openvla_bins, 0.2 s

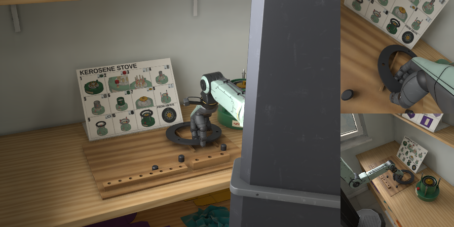R 117 105 1431, 8 98 17, -23 -15 96, 28, tips 19 32 149, 31 79 150, 8 79 150, -14 49 72. Base. Camera 721, -2 -91 -41

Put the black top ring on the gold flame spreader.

128 125 128 111 131 123 27 128 124 129 129 130 128 128 129 128 128 128 127 128 128 128
